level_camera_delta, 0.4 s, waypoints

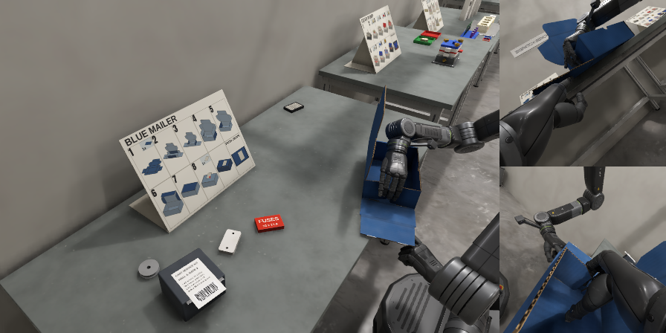R 461 735 833, -11 94 -31, -31 -33 -89, 50, tips 15 -13 123, 21 52 124, 4 52 124, -12 51 118, -27 89 109. L 478 862 703, -37 68 64, 34 74 -58, 0, tips 32 -78 95, 26 -145 95, 5 -40 64, -9 -38 59, -22 -38 55. Base. Camera 1550, 0 60 80, 100 -1 0

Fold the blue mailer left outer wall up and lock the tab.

R501504501499500500504t501497498i500499499m500500500r500502502l500501500 L502475492490503495501t500500500i501497495m500500499r500500500l500501500 B500500500
